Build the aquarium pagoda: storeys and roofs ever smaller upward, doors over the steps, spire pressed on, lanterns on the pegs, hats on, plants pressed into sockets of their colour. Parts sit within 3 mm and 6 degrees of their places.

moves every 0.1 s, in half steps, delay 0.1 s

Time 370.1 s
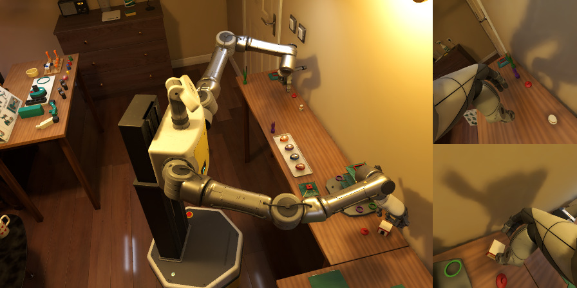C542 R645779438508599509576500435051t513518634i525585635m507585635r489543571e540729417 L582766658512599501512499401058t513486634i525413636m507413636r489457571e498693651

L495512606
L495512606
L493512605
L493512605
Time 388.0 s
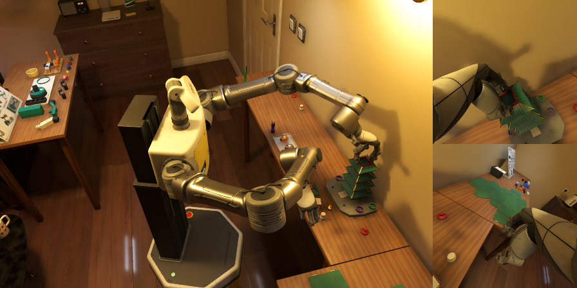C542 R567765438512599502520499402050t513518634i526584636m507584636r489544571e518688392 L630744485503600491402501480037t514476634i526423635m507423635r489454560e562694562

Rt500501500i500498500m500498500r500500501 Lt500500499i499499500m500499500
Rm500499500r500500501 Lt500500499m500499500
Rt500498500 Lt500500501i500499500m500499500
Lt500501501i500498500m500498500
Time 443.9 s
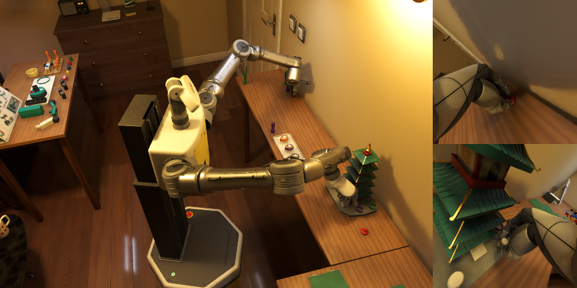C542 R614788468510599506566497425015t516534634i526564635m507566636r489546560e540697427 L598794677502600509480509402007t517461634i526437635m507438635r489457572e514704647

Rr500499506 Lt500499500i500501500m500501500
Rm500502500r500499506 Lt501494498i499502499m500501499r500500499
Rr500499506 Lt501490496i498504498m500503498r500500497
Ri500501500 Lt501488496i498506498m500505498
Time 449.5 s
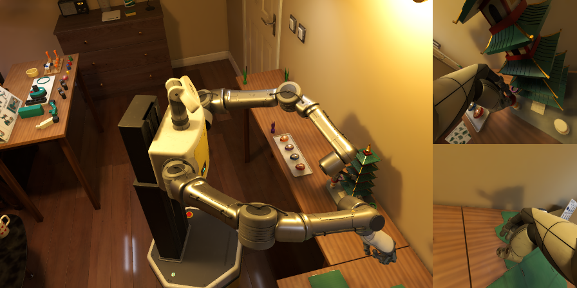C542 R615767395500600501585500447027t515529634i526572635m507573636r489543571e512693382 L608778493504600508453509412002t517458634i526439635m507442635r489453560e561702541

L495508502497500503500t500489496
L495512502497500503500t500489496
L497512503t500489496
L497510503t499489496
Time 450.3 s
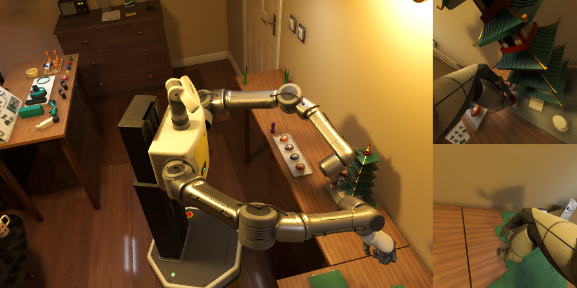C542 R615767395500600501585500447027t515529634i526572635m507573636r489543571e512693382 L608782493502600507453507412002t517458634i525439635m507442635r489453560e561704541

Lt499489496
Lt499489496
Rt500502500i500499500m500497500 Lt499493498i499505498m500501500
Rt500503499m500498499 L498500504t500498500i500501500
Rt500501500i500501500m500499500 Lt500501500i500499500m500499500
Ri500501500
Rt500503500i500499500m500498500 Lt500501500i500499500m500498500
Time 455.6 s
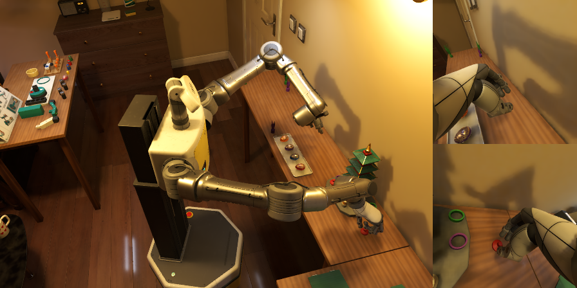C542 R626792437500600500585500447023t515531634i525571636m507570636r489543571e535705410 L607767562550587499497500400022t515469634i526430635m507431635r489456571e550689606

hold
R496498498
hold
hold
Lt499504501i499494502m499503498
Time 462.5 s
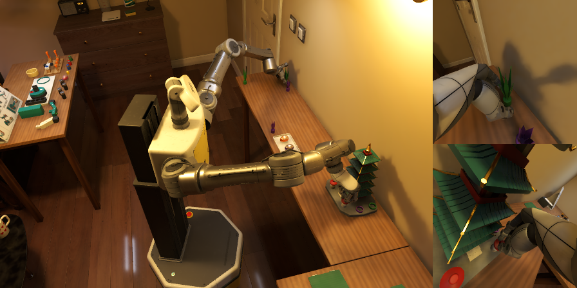C542 R614782468502600497567496426002t517539634i525558636m506557635r489547560e540694432 L591794713550587498497500400024t514478634i516422635m507453580r489457572e500704654

Rt500499500i499500500m500500499 Lt501494500i500507500
Ri499501500m500501500 Lt501491500i500509500
Rt500499500 Lt502490500i501511500
Ri500501500m500502501 Lt502491500i501511500
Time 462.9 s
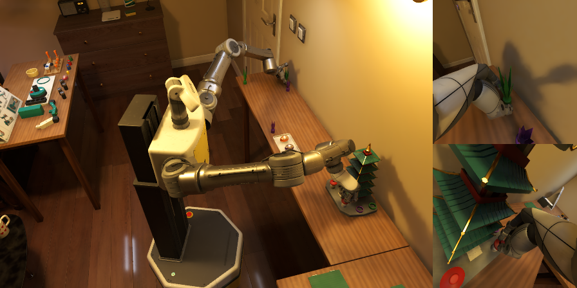C542 R614782468502600497567496426005t516538634i525560636m506558634r489547560e540694432 L591794713550587498497500400013t515470634i516429635m507453580r489457572e500704654

Rt500499500i500501500m500503501 Lt501492500i500505500
Rt499495499i500505499m500507500 Lt500495498i501508497m500500499r500500499
Rt499492499i500512499m500513500r500498505 Lt502479492i504523490m500500497r500500497
Rt499494500i500509500m500510500 Lt504466484i507535482m500500496r500500497
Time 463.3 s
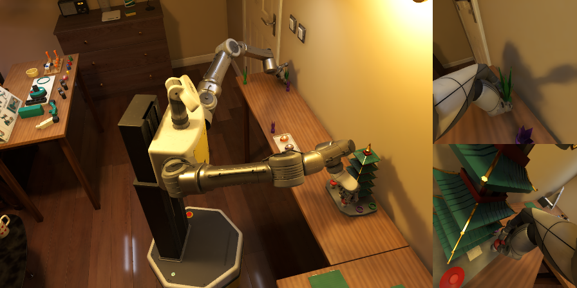C542 R614782467502600497567496426012t516534634i525563635m506563635r489547560e540694432 L591794713550587498497500400008t516467634i517434635m507453580r489457571e500704654

Rt500498500i500504500m500504500r500499506 Lt505461481i508536480r500500497
Rt500501500r500499506 Lt505461481i508537480m500500497r500500497
Rm500499500r500499505 Lt505461482i508538480m500500497r500500497
Lt505462482m500500497r500500497
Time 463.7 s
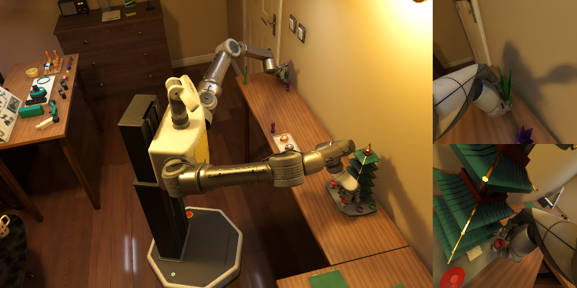C542 R614782468502600497567496426023t515531634i525570635m506570635r489544569e540694432 L591794713550587498497500400006t516465634i517435635m507453576r489457567e500704654

Rr500499502 Lt504462481i508538479m500500497r500499497
R496488498 Lt504462481m500500497r500499497
R495472496 Lt504462482m500500497r500499497
R490458494503504497500 Lt504462482i508539479m500500497
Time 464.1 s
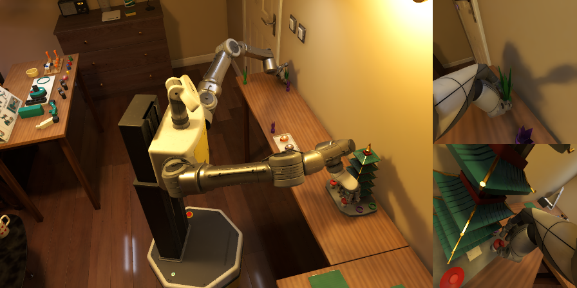C542 R614780467502600497567496426022t515531634i525570635m506569635r489543571e540694432 L591794713550587498497500400006t516465633i517434635m507452572r489456563e500704654

R479450487508510492500 Lt504462482m500500497r500499498
R469450481511516489500 L496486494t504462482m500499497
R461456473514520486500 L493468491t504462482r500498499
R458462472514522482500 L480462476t504462482
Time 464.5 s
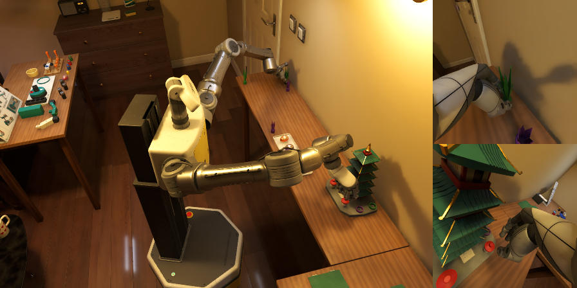C542 R609771465509600503560497420022t515531634i525570635m506569635r489543572e536687426 L591792713550587498497500400006t516465633i517434635m507452568r489454561e500704654

R456464471514524482500 L461472453t504462482
R456464471512524481500 L449486431t504462482
R456466471512524481500e470468472 L439496418t504462482
R455466473510524480500 L435502412t504462482
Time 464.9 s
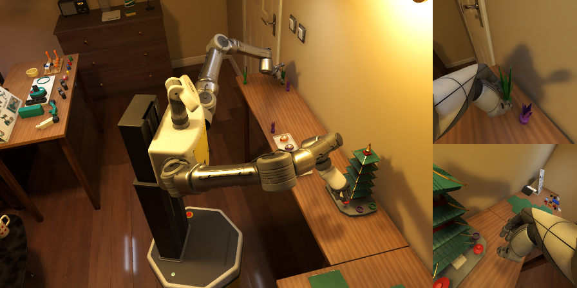C542 R601763459524596510545498411022t515531634i525570635m506569635r489543572e529679416 L583787702551586499498500400006t516465633i517434635m507451568r489453560e488698655

R455466473510524480500 L435502412t504462482
R457466473508524482500 L437504411t504462482
R461470475508522482500 L441504406499502502500t504462482e454500502
R467474480506518485500 L452502402499504502500t504462482
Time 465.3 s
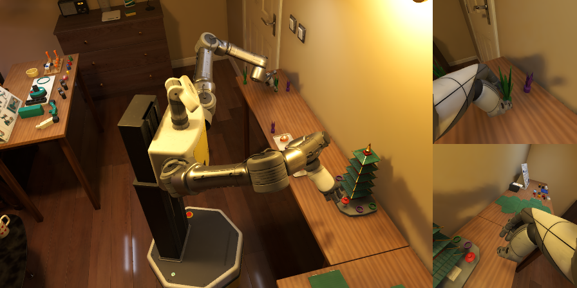C542 R593755453541591511528499404022t515531634i525570635m506569635r489543572e522672410 L570788683551586499498501400006t516465633i517434635m507451568r489453560e474696656

R472480484503516488500 L469500396497508501500t504462482
R483486489501510492500 L489500396499510502500t504462482
R492494494502504496500 L511498396499512502500t504462482
L526496396499514502500t504463482
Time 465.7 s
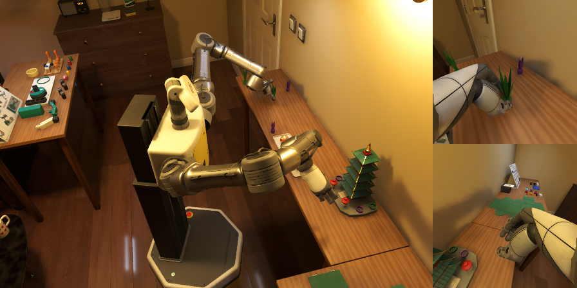C542 R588752451549587510519500402022t515531634i525570635m506569635r489543572e519669408 L565788662550586497492501400006t516465633i517434635m507451568r489453560e469696657

R498500499 L534494397497516501500t504463482
L538492399497516501500t504462482
L539492401500516500500t504462482
L539492401500516500500t504462482
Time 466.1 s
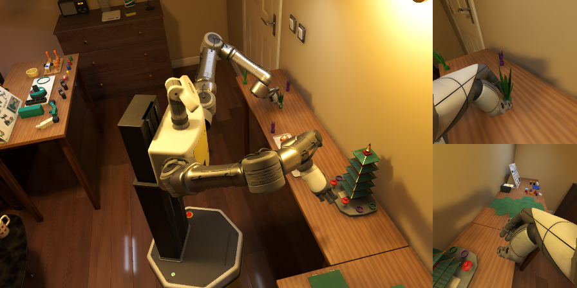C542 R588752451549587510519500402022t515531634i525570635m506569635r489543572e519669408 L572787642549587491482500402006t516465633i517434635m507451568r489453560e480696656

L539492401500514500500t504463482
L539490401500514500500t504463482
L539492401500516500500t504462482e585498473
L539492401498516499500t504462482
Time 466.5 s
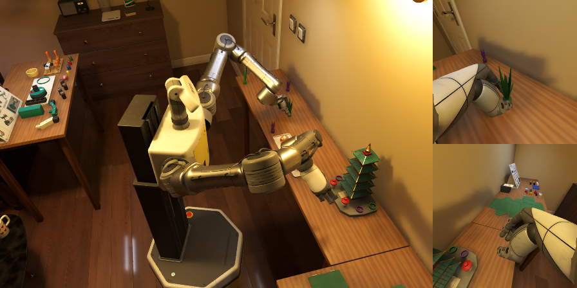C542 R588752451549587510519500402022t515531634i525570635m506569635r489543572e519669408 L582786619548587485470500405006t516465633i517434635m507451568r489453560e496697653

L539490401498516499500t504463482
L539492401500516500500t504463482
L539492401500516500500t504463482
L539490401500514500500t504462482
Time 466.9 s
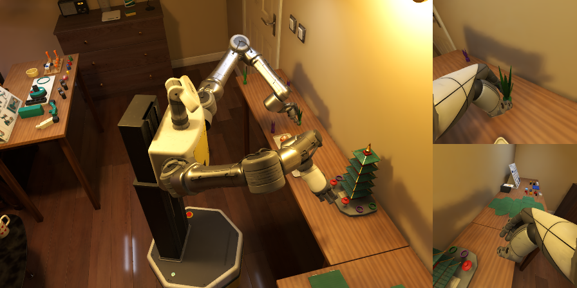C542 R588752451549587510519500402022t515531634i525570635m506569635r489543572e518669408 L591784597546587480459500409006t516465633i517434635m507451568r489453560e514697646

L539490401500514500500t504462482e580498442
L539490401499516497500t504463482e575498438
L537490401498516499500t504463482
L538492403500516500500t504463482
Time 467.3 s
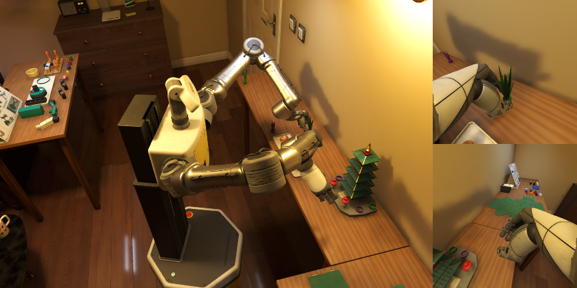C542 R588752451549587510519500402022t515531634i525570635m506569635r489543572e519669408 L600783576543587474449500414006t516465633i517434635m507451568r489453560e531696634

L538490403500516500500t504463482
L539490401499516497500t504463482
L539490401499516497500t504463482e553504429
L539490401500514500500t504463482
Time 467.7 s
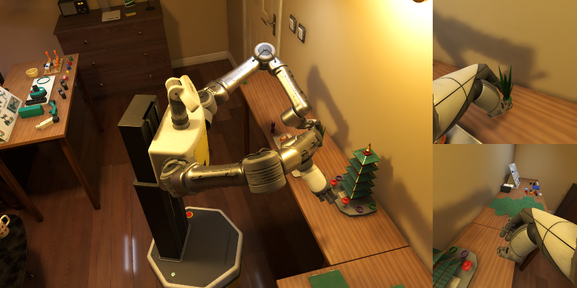C542 R588752451549587510519500402022t515531634i525570635m506569635r489543572e519669408 L609782554540587470440500420006t516465633i517434635m507451568r489453560e543698621

L539490401500514500500t504463482
L539490401498516499500t504463482
L538490403499516497500t504463482
L538494408499514497500t504463482
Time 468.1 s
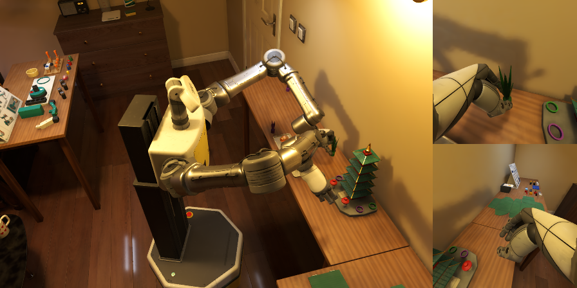C542 R588752450549587510519500402022t515531634i525570635m506569635r489543572e519669408 L618780533536587466431499427006t516465633i517434635m507451568r489453560e553699605

L538500414498512499500t504463482
L535508430498508499500t504463482
L530514450499506497500t504463482
L520514472t504463482
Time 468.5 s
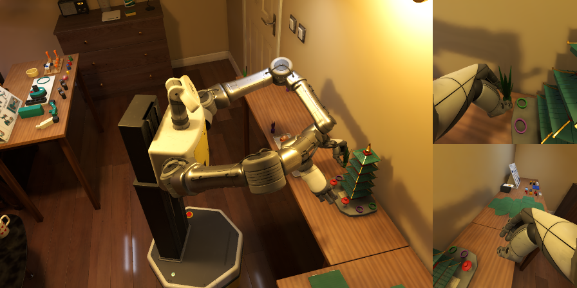C542 R588752450549587510519500402022t515531634i525570635m506569635r489543572e519669408 L626781515533587463426499433006t516465633i517434635m507451568r489453560e560702591

L508508490t504463482
Lt504463482
Lt504463482
L497498501t504463482
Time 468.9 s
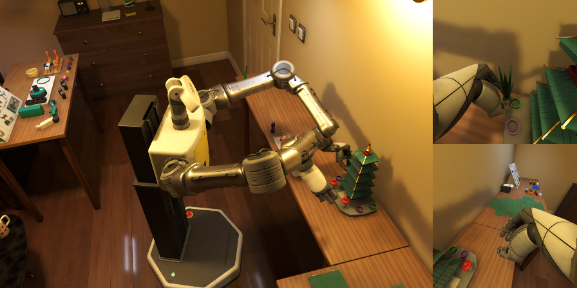C542 R588752450549587510519500402022t515531634i525570635m506569635r489543572e519668408 L628783513533586462425500434006t516465633i517434635m507451568r489453560e561704587

Lt504463482
Lt504463482
Lt504463482
Lt504463482
L498498504t504463482
Lt504463482
Lt504463482
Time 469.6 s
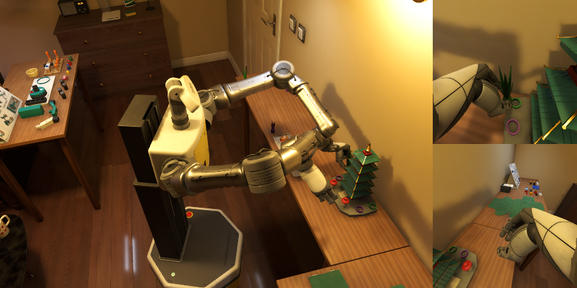C542 R588752450549587510519500402022t515531634i525570635m506569635r489543572e519669408 L628783513534586462425500434006t516465633i517434635m507451568r489453560e561704588

L497498501502498501500t504463482
Lt504463482
L499498497500500500500t503463482
L507504488t503463482e505506483
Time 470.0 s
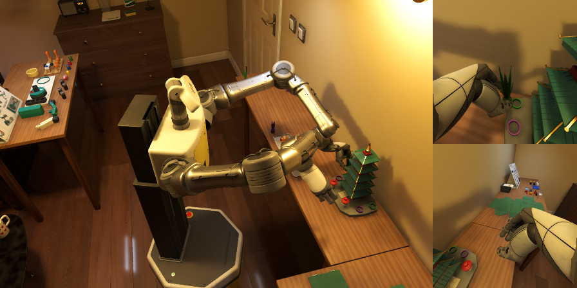C542 R588752450549587510519500402022t515531634i525570635m506569635r489543572e519669408 L628783514533587463426500433006t516465633i517434635m507451568r489453560e561704587

L515508480t503463482e508510471
L513508479t503463482
L508504486t503463482
L506502490t503463482
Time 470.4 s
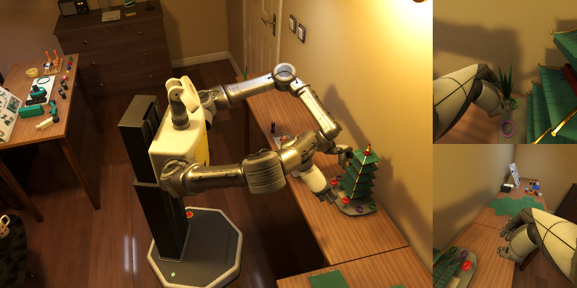C542 R588752450549587510519500402022t515531634i525570635m506569635r489543572e518669408 L631785510533587463426500433006t516465633i517434635m507451568r489453560e562705583

L503502493t503463482
L500508496t503463482
L501514498t503463482
L500514500t503463482i508539478
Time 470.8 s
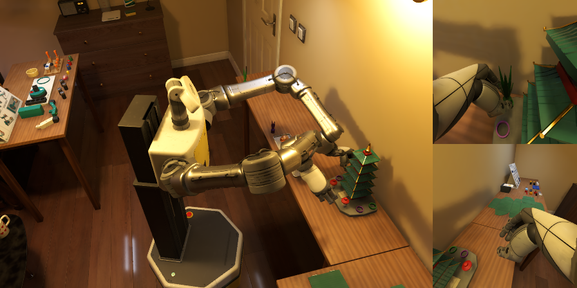C542 R588752450549587510519500402022t515531634i525570635m506569635r489543572e518669408 L632786509533587463426500433006t516465633i517434635m507451568r489453560e563707581

L497512501t503463482
L496514500t503463482
L496514500t503463482
L495520502t503463482
